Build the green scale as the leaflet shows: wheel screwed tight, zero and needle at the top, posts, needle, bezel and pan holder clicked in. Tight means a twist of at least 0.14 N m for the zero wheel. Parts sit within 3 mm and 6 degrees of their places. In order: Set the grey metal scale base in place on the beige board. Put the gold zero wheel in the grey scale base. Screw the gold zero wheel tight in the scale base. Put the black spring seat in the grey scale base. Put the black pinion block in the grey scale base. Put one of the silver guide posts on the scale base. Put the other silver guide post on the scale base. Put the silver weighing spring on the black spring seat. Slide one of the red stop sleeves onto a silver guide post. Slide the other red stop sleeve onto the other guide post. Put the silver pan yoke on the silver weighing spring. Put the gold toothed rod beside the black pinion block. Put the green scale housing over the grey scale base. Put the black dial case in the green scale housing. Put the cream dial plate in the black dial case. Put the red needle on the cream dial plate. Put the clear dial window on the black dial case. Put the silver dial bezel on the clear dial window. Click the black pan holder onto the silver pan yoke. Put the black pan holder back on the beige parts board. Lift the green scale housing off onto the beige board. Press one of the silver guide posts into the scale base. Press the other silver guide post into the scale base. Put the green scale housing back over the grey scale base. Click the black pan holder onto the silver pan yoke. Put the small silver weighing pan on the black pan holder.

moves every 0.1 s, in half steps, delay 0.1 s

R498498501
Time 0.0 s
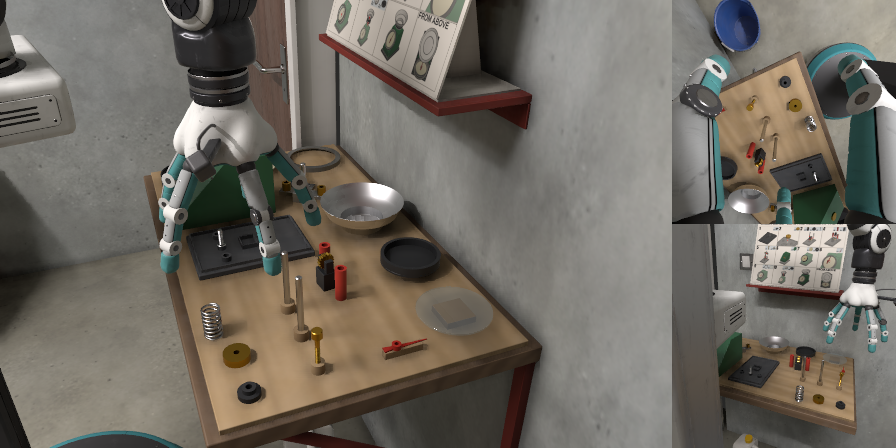C530 R472585399500600500445500584158t500410647i585472647m553573647r447573647l415472647e409450436

B497502500
B490508500
B480516500
B471523500
B464528499
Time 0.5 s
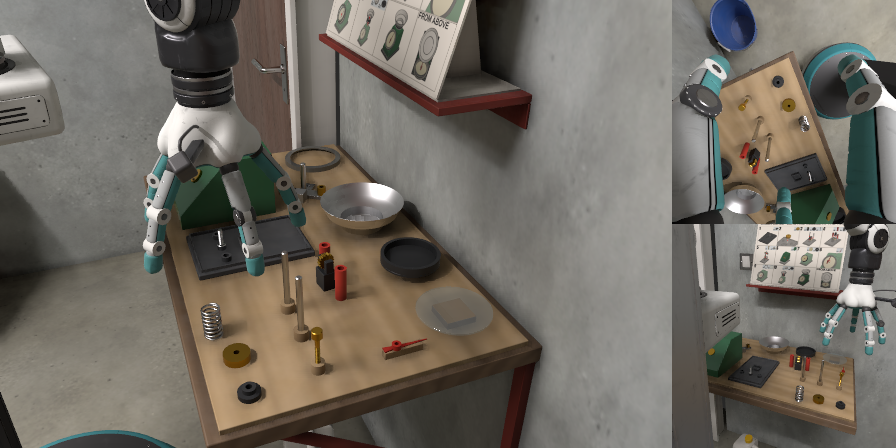C530 R467585400499600500445500584158t500410647i585472647m553573647r447573647l415472647e404450437

R496498500 B459532499
B457534499
B456534500
B458533500
B463529499
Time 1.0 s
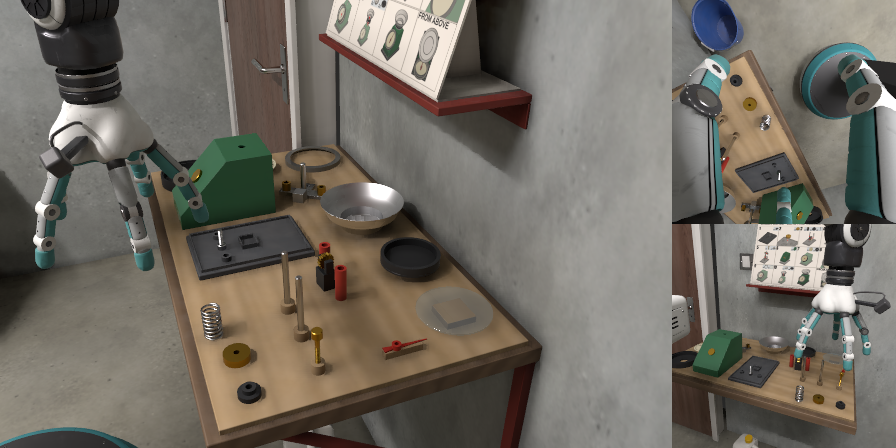C530 R435585402500600500445500584158t500410647i585472647m553573647r447573647l415472647e376450439

B470524499
B478517500
B488510500
hold
hold
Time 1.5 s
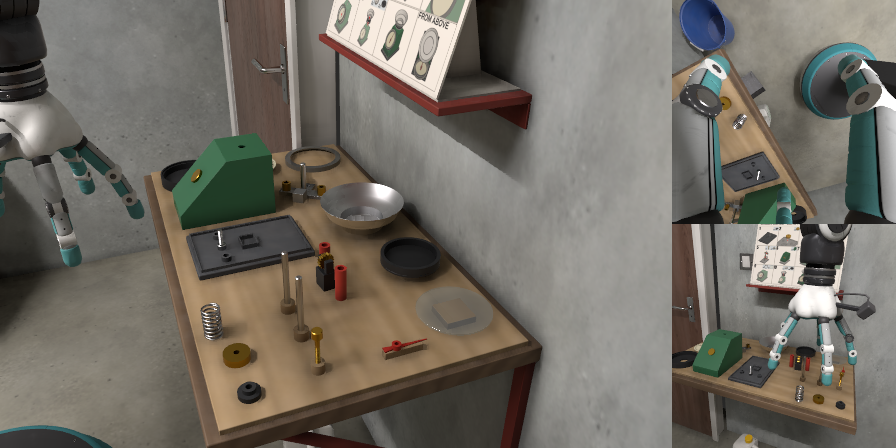C530 R419584404500600500446500584158t500410647i585472647m553573647r447573647l415472647e358450440

hold
hold
hold
hold
hold
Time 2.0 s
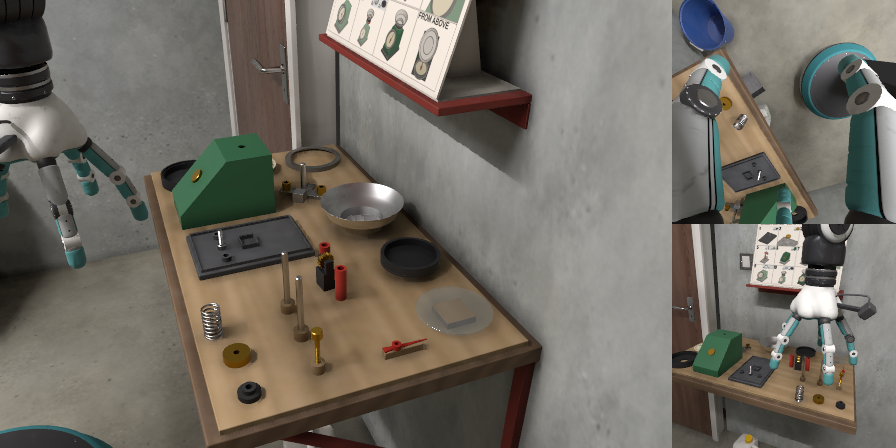C530 R420585404500600500445500584158t500410647i585472647m553573647r447573647l415472647e358450440

hold
R510510524t500503500i497501500m498498500r502498500l503501500
R521524552t500506500i494502500m496495500r504495500l506502500
R530536574500498500500t500509500i491503500m494492500r505492500l509503500
R537542584t500510500i490503500m494492500r506492500l510503500
R538544591500498500500t500509500i490503500m494492500r506492500l510503500
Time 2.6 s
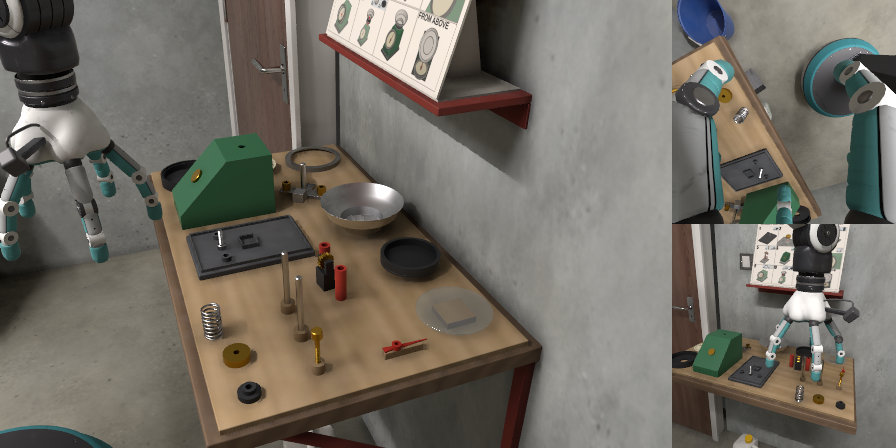C530 R424590413500600500445500584151t500416647i579474647m549567647r451567647l421474647e362452442

R538544591502496499500t500507500i490503500m494492500r506492500l510503500
R537544589502496499500t500505500i490504500m494491500r506491500l510504500
R537544589t500505500i490504500m494491500r506491500l510504500
R536542591502496499500t500506500i490504500m494491500r506491500l510504500
R536540591t500508500i489503500m493491500r507491500l510503500
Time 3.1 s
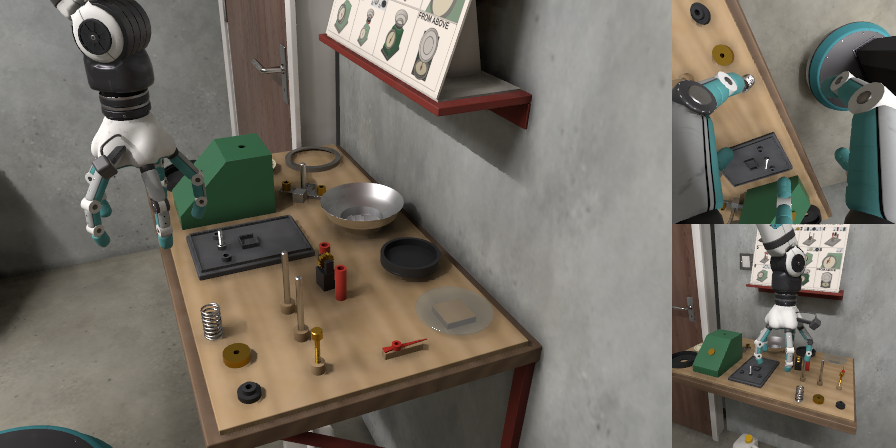C530 R435602438499600500443500582122t500428647i564479647m540554647r460554647l436479647e375458450

R536542591501496497500t500508500i489503500m493491500r507491500l511503500
R537542589501494497500t500509500i489503500m493491500r507491500l511503500
R536544587t500509500i489504500m493491500r507491500l511503500
R538548586502496499500t500509500i489504500m493491500r507491500l511504500
R537552584t500509500i489504500m493490500r507490500l511504500
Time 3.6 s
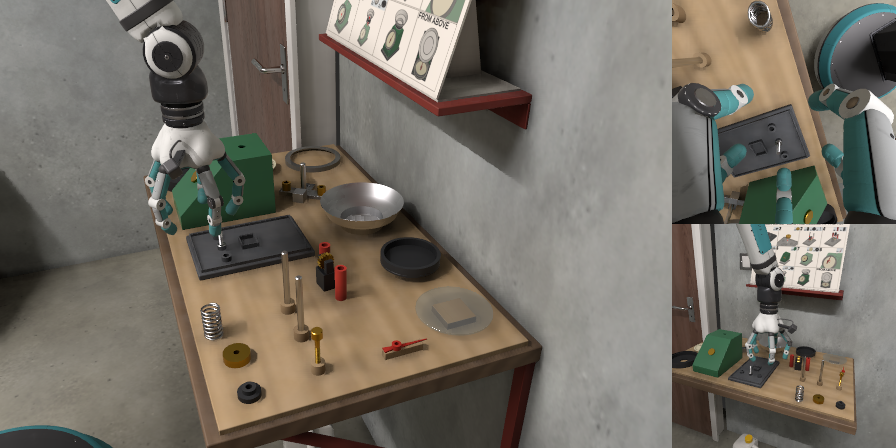C530 R446614462500600500440500580091t500441647i548484647m530541647r470541647l452484647e388468462

R538554582500498500500t500509500i494502500m497495500r503495500l506502500
R536554578499498498500t500510500i494502500m497495500r503495500l506502500
R534552573501498497500t500511500r502497500
R526546556t500502499i497501499m498498499r502498499l503501499
R518534536502498499500t500508497i489503496m493490496r508490496l512504496
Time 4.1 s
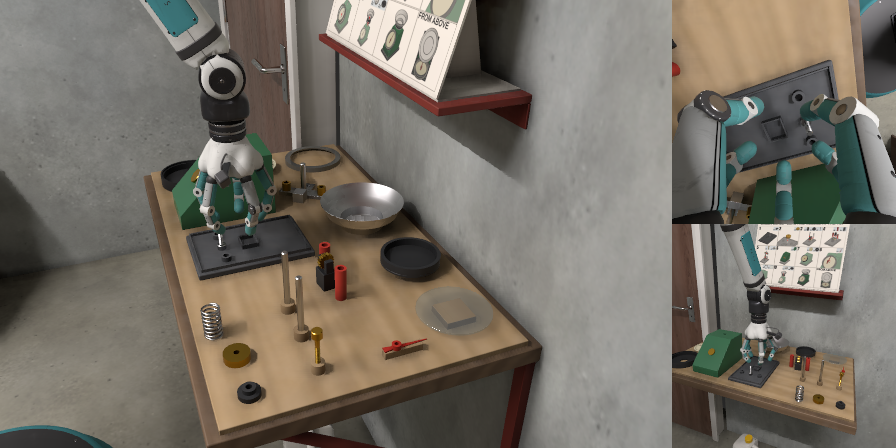C530 R457629484500600499438500578066t500456647i537488647m523532647r476532647l463488647e398484474

R508518516t500502500i500500499m499499500r501499500l501500500
Rt500504501i502499501l498499501
Rt500499501i502499501m501502501r499502501l497499501
Rt500502500i503499501m502502500r498502500l497499500
hold
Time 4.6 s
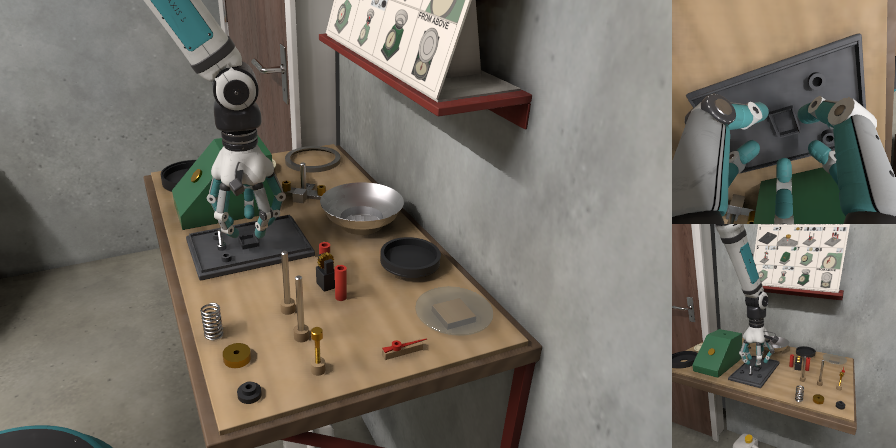C530 R459635490500600500437500578058t500461647i535489646m521529646r479529646l466489646e401489477

hold
Ri501500500
R498496496
hold
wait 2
R497514499
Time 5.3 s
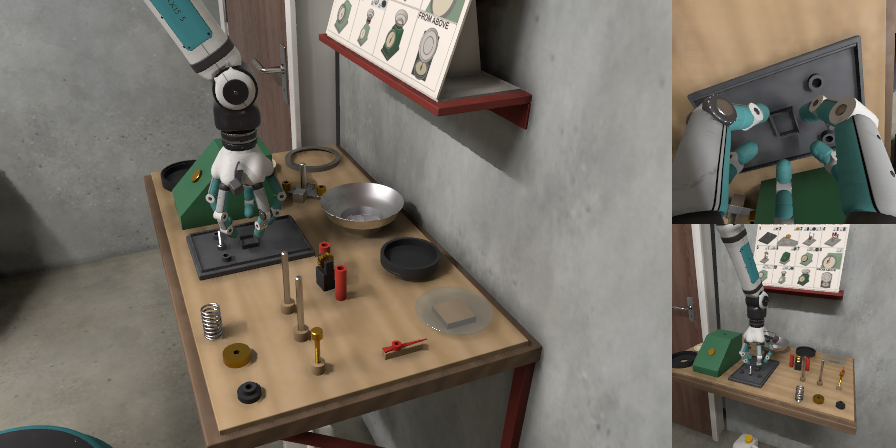C530 R459634489500600500437500578060t500462646i536488646m523531646r478530646l464488646e401489477

R496528500
R496532500
R498526501
R499514498
R499502498
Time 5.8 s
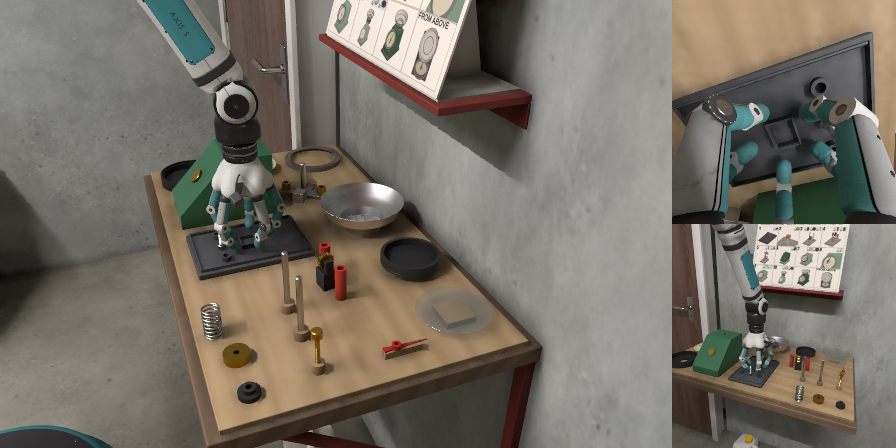C530 R459641489500600500437500578060t500462646i536488646m523531646r478530646l464488646e403494477

hold
hold
R497500499t500501500i499500500m499500500r501499500l501500500
R499502498499498498500t500505500i496501500m497497500r503497500l504501500
hold
R498498501500500500500t500504500i496501500m498497500r502497500l504501500
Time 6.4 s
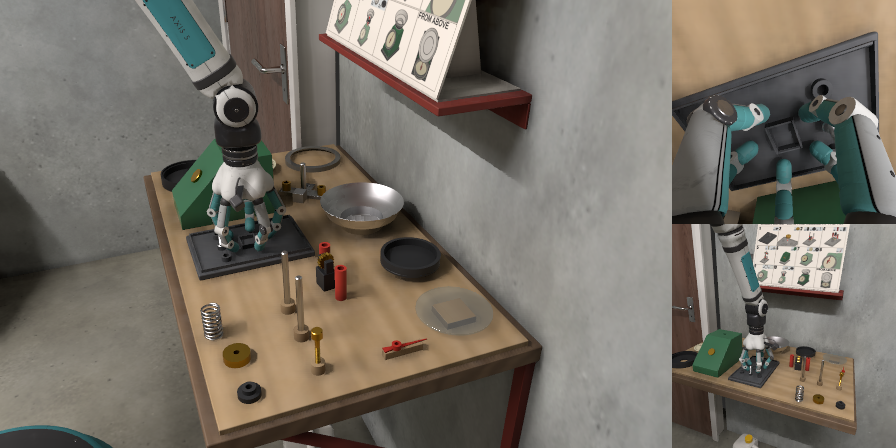C530 R459642489500600500437500577057t500464646i535488646m522530646r478530646l465488646e403494477

R498498501t500505500i496501500m498497500r502497500l504501500
Ri496501500m498497500r502497500l504501500
Rt500504500i496502500m498497500r502497500l504502500
Rt500504500i496502500m498497500r502497500l504502500
Rt500504500i496502500m498497500r502497500l504502500
